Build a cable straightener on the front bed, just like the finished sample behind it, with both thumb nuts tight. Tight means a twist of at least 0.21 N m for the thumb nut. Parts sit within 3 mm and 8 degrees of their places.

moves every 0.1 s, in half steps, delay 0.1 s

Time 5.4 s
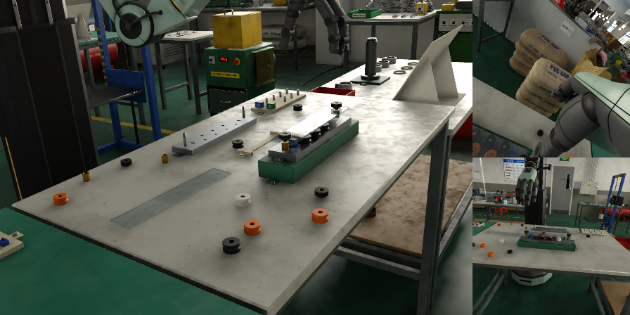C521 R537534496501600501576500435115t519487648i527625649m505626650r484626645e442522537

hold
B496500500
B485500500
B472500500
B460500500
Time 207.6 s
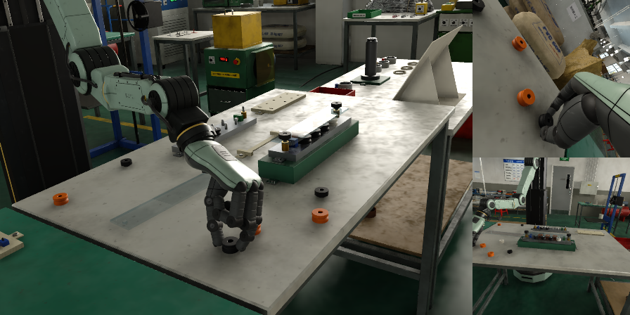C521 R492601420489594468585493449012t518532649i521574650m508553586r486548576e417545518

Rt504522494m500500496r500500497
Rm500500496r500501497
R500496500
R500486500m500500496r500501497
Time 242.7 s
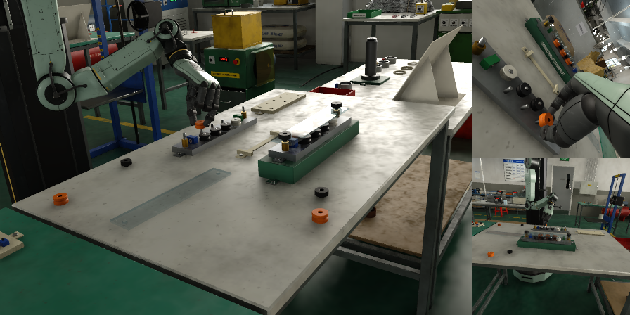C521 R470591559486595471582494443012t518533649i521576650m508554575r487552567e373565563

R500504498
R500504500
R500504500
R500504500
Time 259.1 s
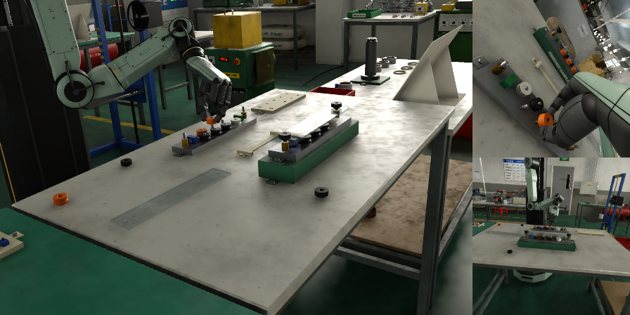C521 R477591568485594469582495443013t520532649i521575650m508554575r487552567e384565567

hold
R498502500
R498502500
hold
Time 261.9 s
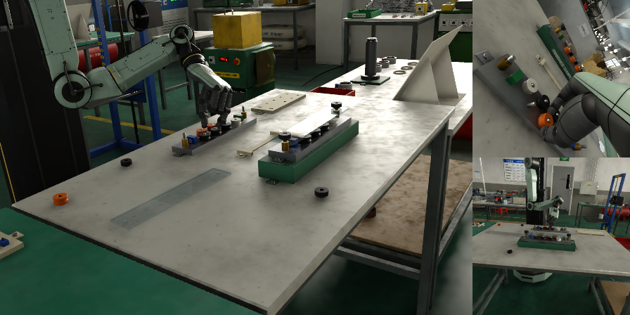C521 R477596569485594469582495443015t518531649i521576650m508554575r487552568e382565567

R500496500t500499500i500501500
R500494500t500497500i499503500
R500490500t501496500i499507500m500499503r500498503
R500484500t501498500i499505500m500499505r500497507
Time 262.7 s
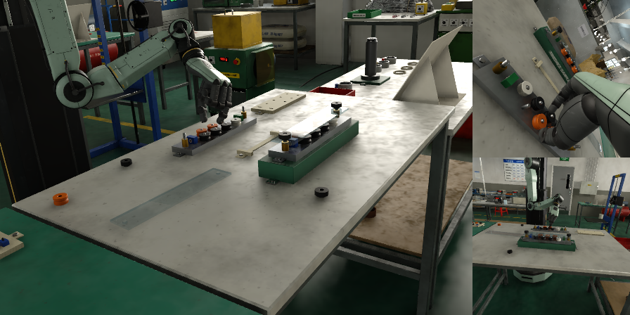C521 R477592568485594469582495443019t519528649i520583650m508551585r487548577e383565567

Rm499500503r500500502
R498496500i500501500m500500503
R493486493500502500500t500496500i499504500m500500502
R488476481500506500500t500495500i499505500
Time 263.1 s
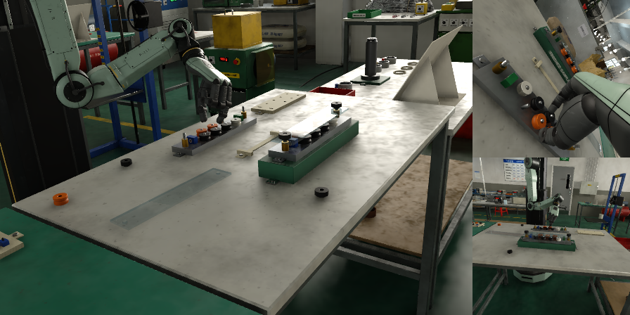C521 R477591568485594469582495443020t519529649i520584650m508552589r487548579e383565567

R480468466500508500500i500504500
R474464453500510500500
R480476434500514500500
R486492415498520500500
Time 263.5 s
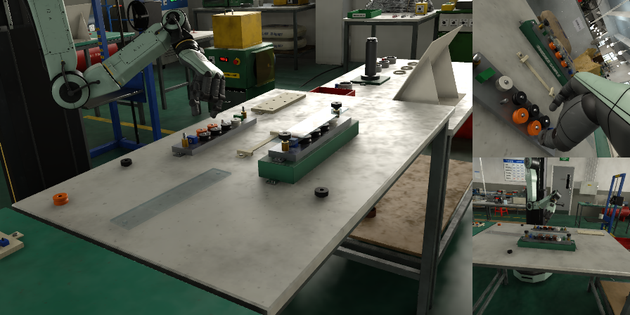C521 R472584560483594471578495438027t519524649i520588650m508552590r487548579e382565566

R487500407498522500500
R489502405498522500500
R489500405498520500500
R487498407498520500500
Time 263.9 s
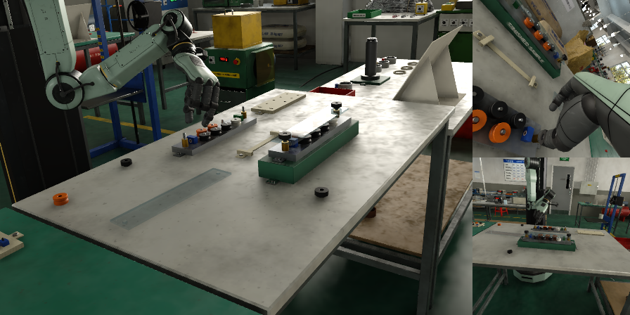C521 R469584539478594475567495426027t519524649i520588650m508552590r487548579e380565566

R480498410496522498500
R472498413496522498500
R457500420498522500500
R445502424498522500500
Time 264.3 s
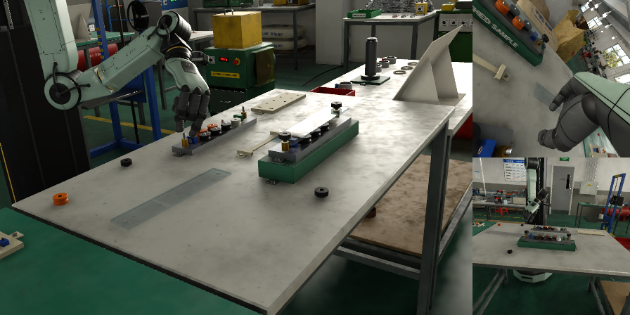C521 R464584519475594478553495416027t519524649i520588650m508552590r487548579e381565565

R439502424496522500500
R439500424496522500500
R441500424498524500500
R443500424498524500500
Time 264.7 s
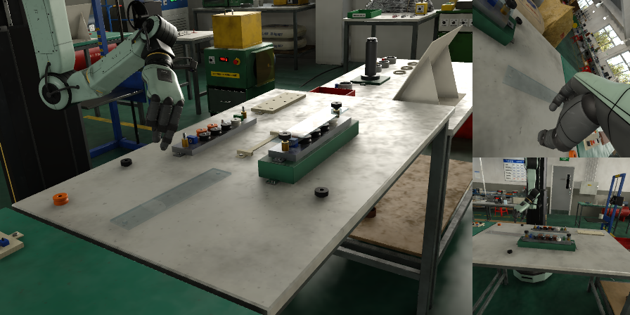C521 R450584502471594483538495408027t519524649i520588650m508552590r487548579e377565566

R445498424496522500500
R441498426496522500500
R427500444498522500500
R416500465498520500500
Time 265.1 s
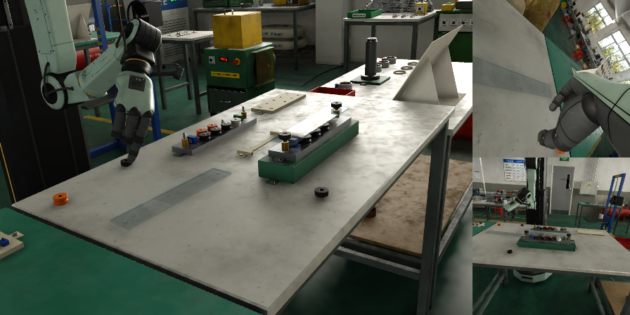C521 R436584486469594488521495402027t519524649i520588650m508552590r487548579e378565566

R413502478496518500500
R411504480496520502500
R409502478498520502500
R413504478498518502500
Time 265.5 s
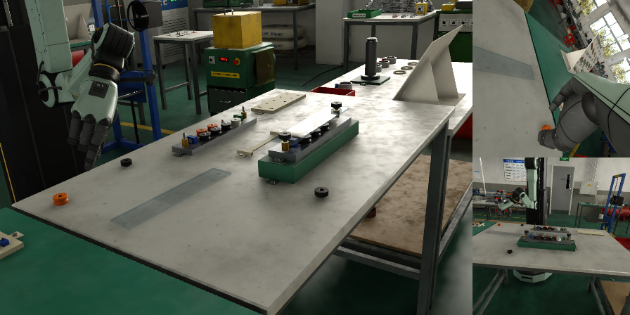C521 R416584481468594492506494400027t519524649i520588650m508552590r487548579e373564571

R433520474498514502500
R456534469498510500500
R473540471498508502500
R483540478498506502500
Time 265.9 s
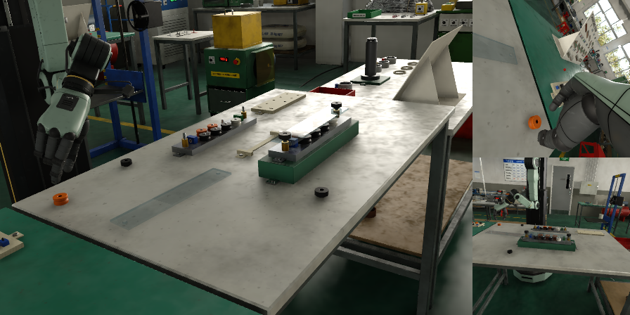C521 R403589475468594496496494400027t519524649i520588650m508552590r487548579e372564575

R492530487
R500518496
R502508502
hold
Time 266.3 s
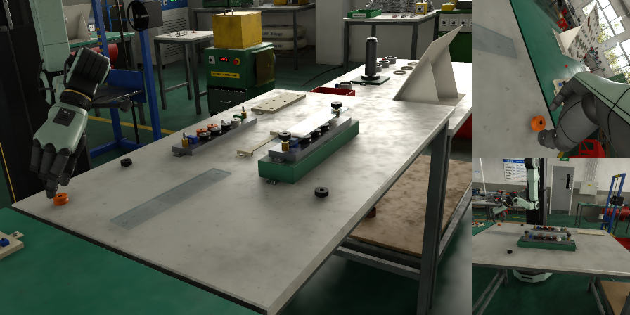C521 R401595473467594496494493400027t519524649i520588650m508552590r487548579e372564576

R500502500
hold
R500502500
R498510500
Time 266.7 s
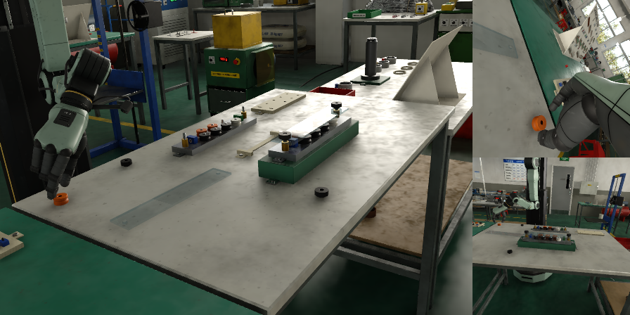C521 R401595473467594495494493400027t519524649i520588650m508552590r487548579e372564576

R498522500
R496526500
R496524502
R498514502
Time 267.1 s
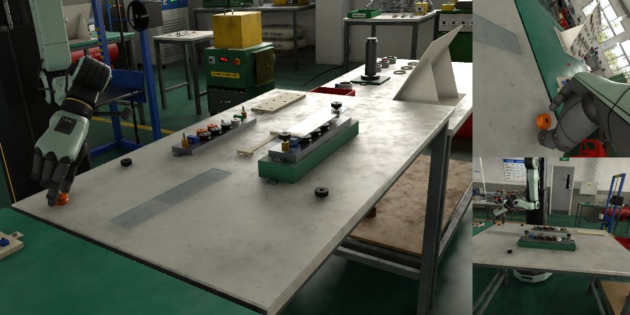C521 R401600473467594496494493400027t519524649i520588650m508552590r487548579e372564577

hold
hold
Rt502503500i500497500
Rt501507500i500494500
Ri500494500
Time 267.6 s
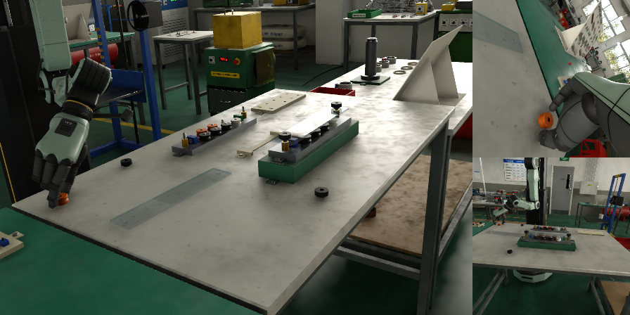C521 R401600473467594496494494400026t518525649i520587650m508552590r487548579e371564577

R500504498i500494500
Rt502506500i501494500
Rt502506500i501494500
Rt502506500i501494500
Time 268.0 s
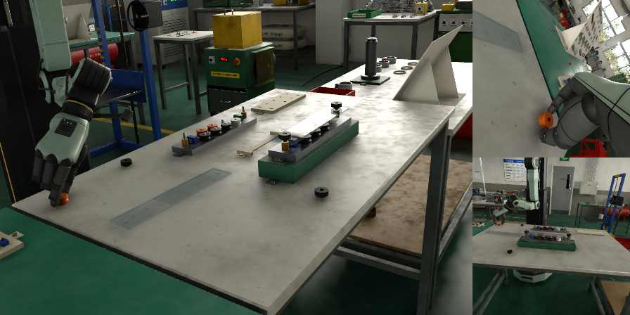C521 R401601473467594496494494400017t517529649i521580650m508552590r487548579e371564577

Rt502507500i500494500
Rt502506499i500496499
Rt503513496i502489496m500500497r500501498
Rt504521494i503482494m500499496r500500496
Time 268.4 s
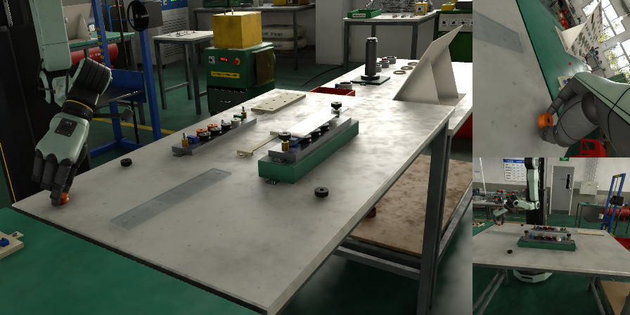C521 R401601473467594496494494400013t517532649i521576651m508552590r487548579e371564577

Rt504523493i503480493m500500496
Rm500500496r500500497
R500500500m500500496r500500497
R500490498t504521494m500500496r500500497
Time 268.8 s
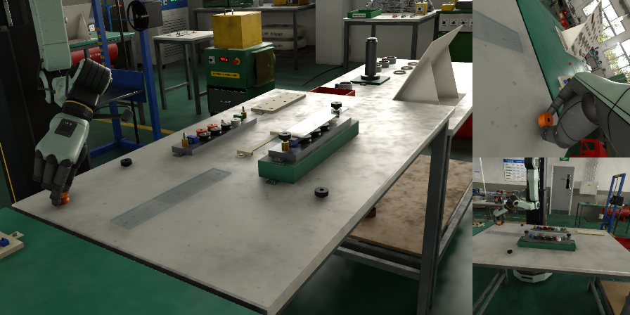C521 R401601473467594496494493400011t517533648i521575650m508552584r487548575e371564577

R500480498m500500496r500501497
R500474500m500500496r500501497
R500472500
R500472500m500500497r500501497
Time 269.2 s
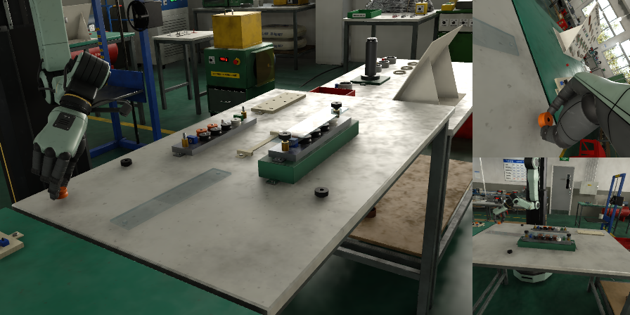C521 R400596473467594495494493400011t518533648i521575650m508552579r487549571e372564577

R500476500
R498486500t503521494m500501498r500501498
hold
Rm500502499r500501499
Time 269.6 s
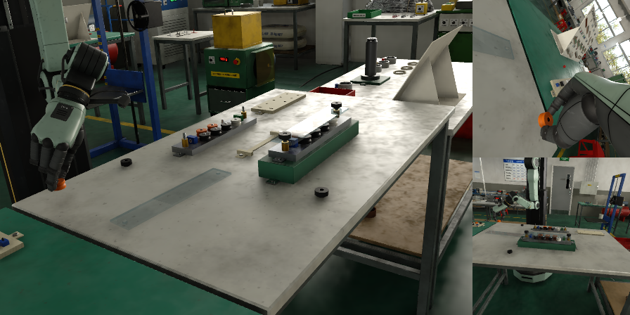C521 R400592473467594495494493400011t518533648i521575650m508553577r487550568e372564576

hold
R502498502
R507488509500498500500
R516474520500496500500
R527466529500494500500
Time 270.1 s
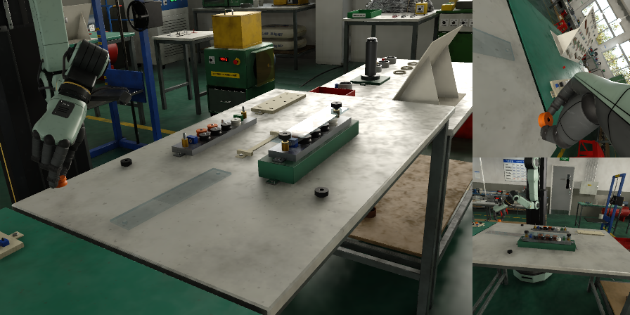C521 R401590475467594495495493400012t518533648i521575650m508554576r487551568e372564576

R542464533502490500500
R566478529502486500500
R585494520502484500500
R595500517502484500500
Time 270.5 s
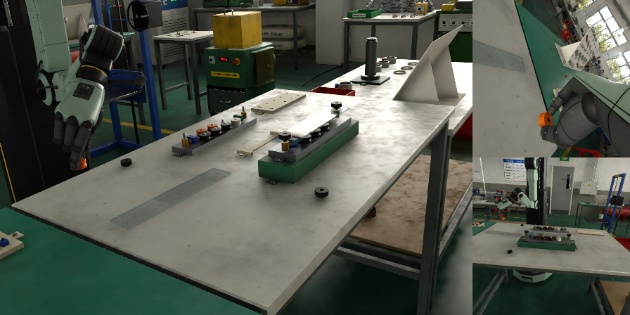C521 R413584481467594492504493400012t518533648i521575650m508554576r487551568e371564574

R597500519502482500500
R595498523502482498500
R590498532502482498500
R578498549502480498500
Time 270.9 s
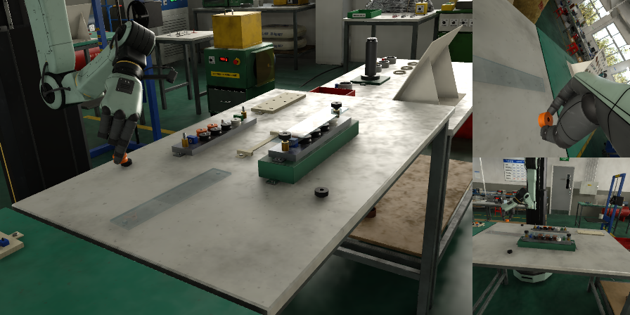C521 R434584486468594488517493402012t518533648i521575650m508554576r487551568e377565567

R564500569502478498500
R557502578502478498500
R557504576502478500500
R559504574504480500500
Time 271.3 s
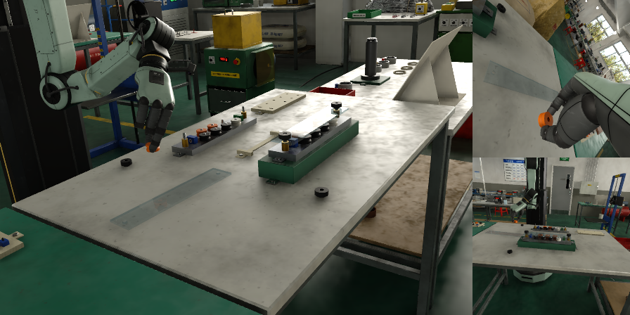C521 R449584501471594482533493406012t518534648i521575650m508554576r487551568e378565566

R561502576504480498500
R559500576502478498500
R555500578502478500500t502521494
R548500583504480500500
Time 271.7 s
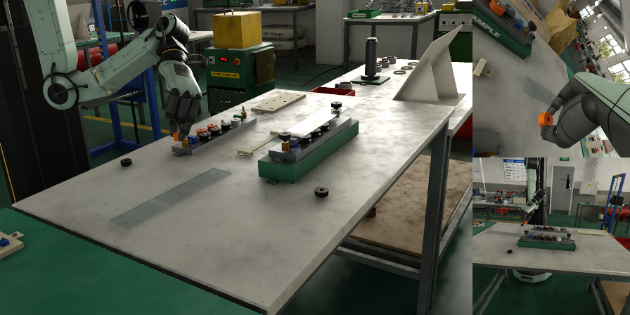C521 R462584517474594478548493412012t518534648i521575650m508554576r487551568e380565565

R538500586504480500500
R530502589504478500500
R525502592504478500500
R525500596502480500500
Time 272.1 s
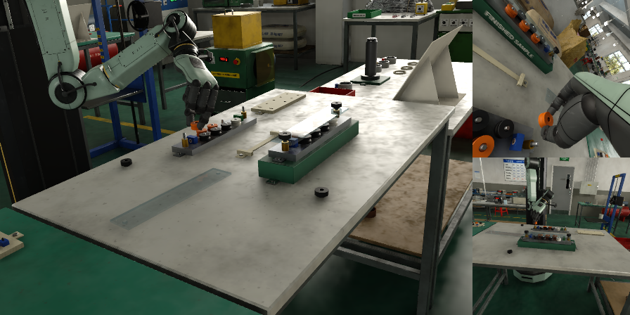C521 R470584537478594475561494421012t517534648i521575650m508554576r487551568e382565566

R526500600502480500500
R525502598504480500500
R527502596504480500500
R525504594502480500500
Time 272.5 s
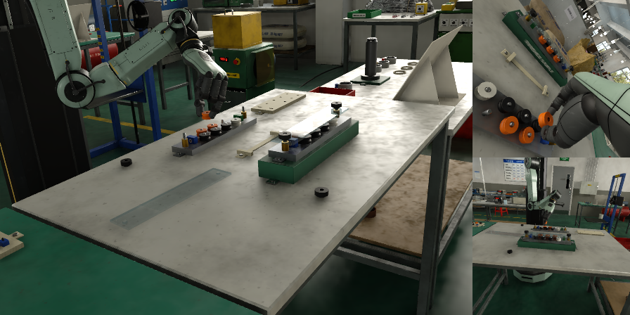C521 R476584558482594472573494432012t517534648i521575650m508554576r487551568e385565567

R524506590502480502500
R531512573504484502500
R534518552504490500500
R521522528502494500500
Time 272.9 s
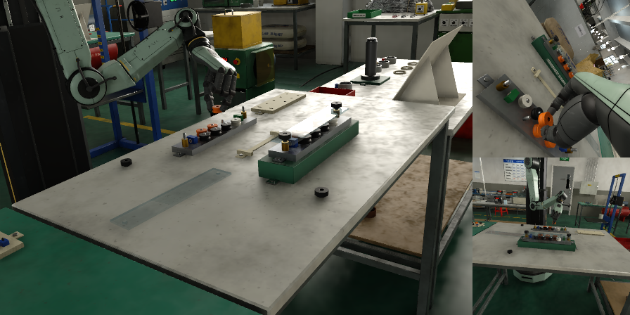C521 R482586576485594471581494442012t517534648i521575650m508554576r487551568e391564571

R507522507
R500518498
R500512498
R500506500
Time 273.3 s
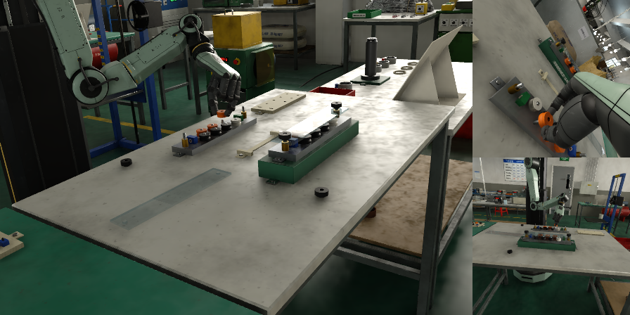C521 R484590578486595471582495443012t517534648i521575650m508554576r487551568e392564572

hold
R500500500
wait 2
R500502500
R498504500
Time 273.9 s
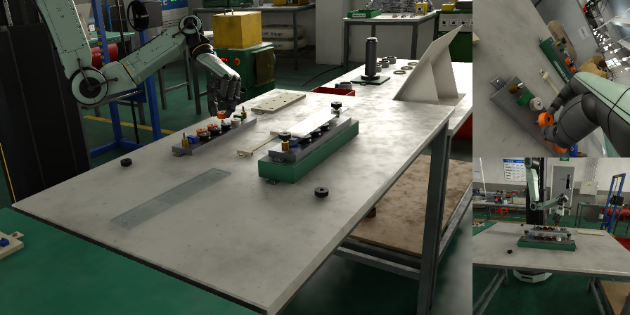C521 R484591578486595471582494443012t517534648i521575650m508554576r487551568e392564572

R498504498
R498504498
R498504500
R500504500
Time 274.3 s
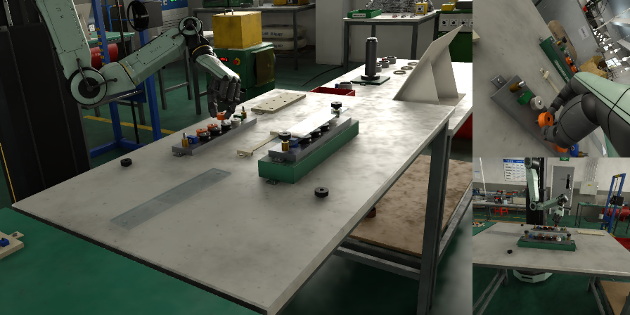C521 R484592578486595471582495443012t517534648i521575650m508554576r487551568e391564572

R500504500
R500504500
hold
hold
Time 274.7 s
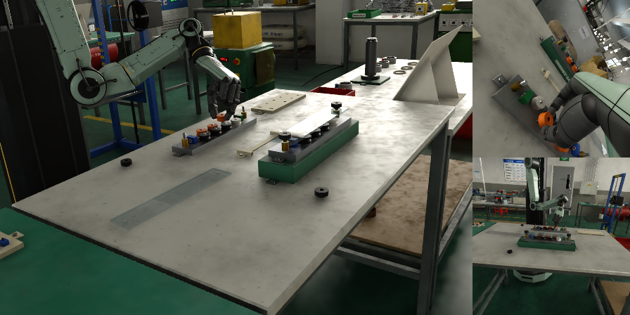C521 R484593578486595471582495443012t517534648i521575650m508554576r487551568e391564572

hold
R502502500
R502504500
R502506502
R500506502
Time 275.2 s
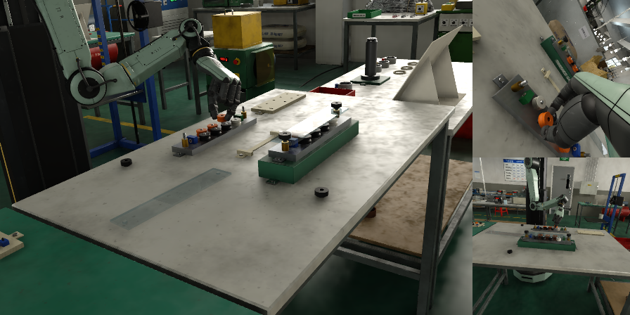C521 R484593578486595471582495443012t517534648i521575650m508554576r487551568e391564572

R500504500
hold
hold
hold
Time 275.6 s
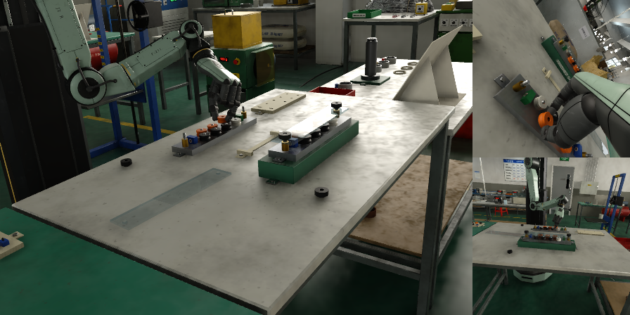C521 R484594578486595471582494443012t517534648i521575650m508554576r487551568e391564571

R500504500
R500508500
R498512500
R498512500
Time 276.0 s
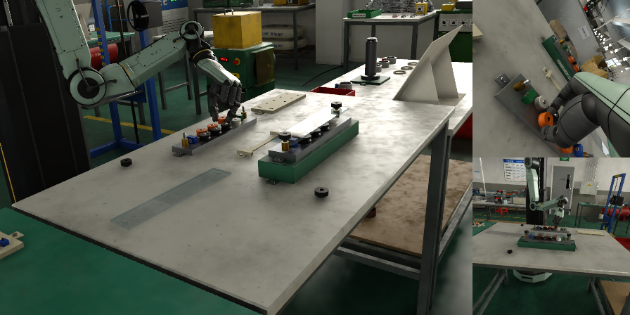C521 R484595578486595471582495443012t517534648i521575650m508554576r487551568e391564571

R500506500
hold
hold
R500498500t502510498i502490497
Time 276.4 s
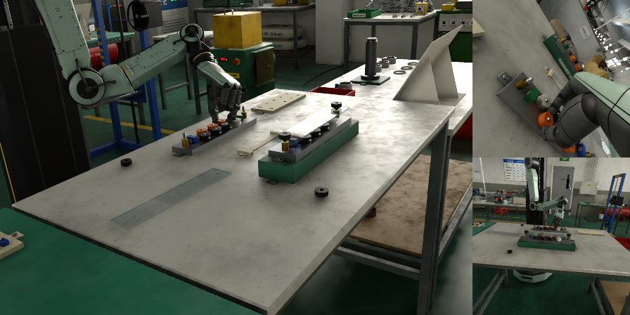C521 R484597578486595471582495443012t517534648i521575650m508554576r487551568e390564571

R500496500t501500500i500499500
R500496500t500499500i500501500
hold
R500498500t500500499i500501500
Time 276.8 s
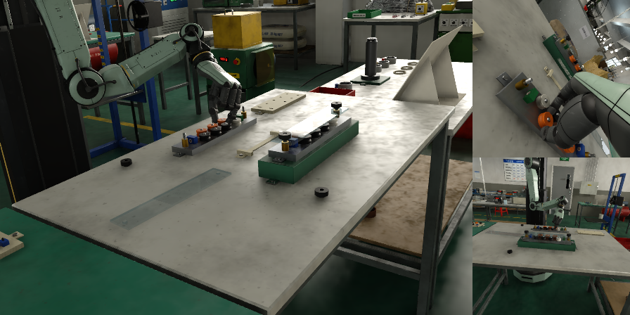C521 R484596578486595471582495443014t517532649i521577650m508554576r487551568e390564571

Rt500499500
R500494500t500496500i499504500
R500488500t500496500i499504499
R500482500t500498500m500500501r500500501
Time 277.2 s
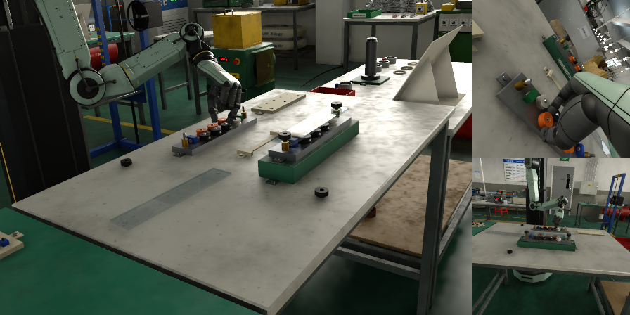C521 R484596578486595471582494443017t517530648i521579650m508554576r487551568e390564571

R500482498
R500490498t501501500i500501500m500499505r500498504
R500496500t502501500m500499507r500498507
Rm500500507r500498508
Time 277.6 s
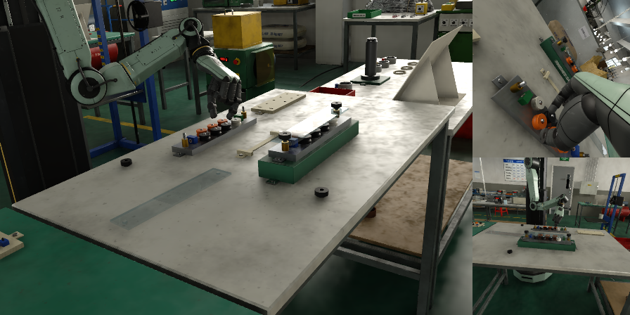C521 R484592578486595471582495443020t517528648i520582649m508554578r487551569e391564572

Ri500501501m500500503r500499507
R500498498t501497500i499504500m500500503
R497488488t500494500i499507500r500500503
R493476473502500500500t500491500i499509500m500500503
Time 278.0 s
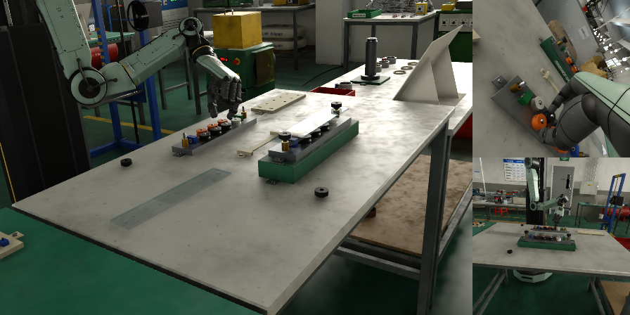C521 R484592578486595471582494443021t519528648i520584650m508553584r487548578e391564572

R489468455504500498500t500489500i500510500m500500503
R485466441504502498500t501488500i500511500
R483478423504502498500t500488500i500511500m500499503
R482492411506502495500t500489500i500511500
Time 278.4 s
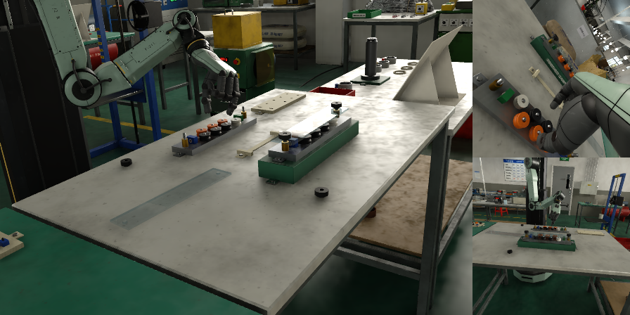C521 R482586569487596473582495442039t519516648i519596650m508553588r487549580e388564569

R481498408507502495500t500489500i500511500
R481498408507502495500t500489500i500511500
R481500406505502493500t500489500i500511500
R481500406505502493500t500490500i500509500
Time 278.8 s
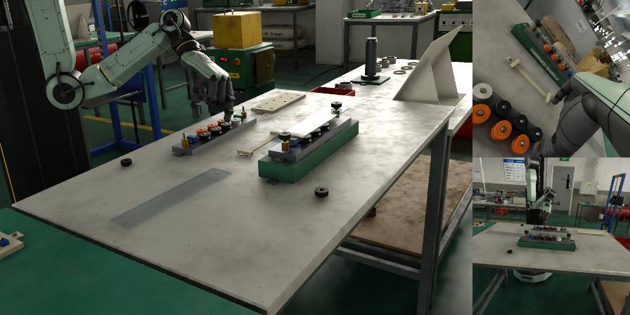C521 R478584549490597480581496441060t519502648i519611650m508552590r487549580e379565565

R480500410506502495500
R478500412504502496500
R478502412503502494500
R478502412506504495500
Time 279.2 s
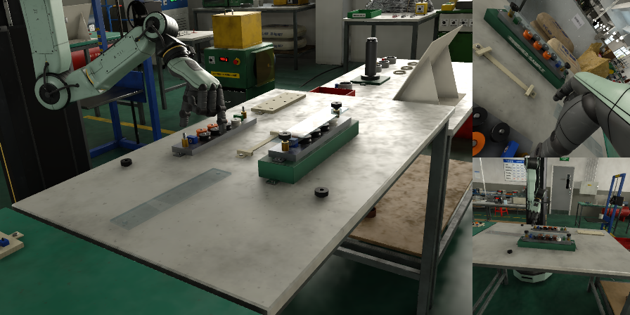C521 R473584528493599485580496440074t519492648i519620650m508552590r487549580e374565567

R482502411506504495500
R484502409506502495500
R483498407506502495500
R481496408506502495500
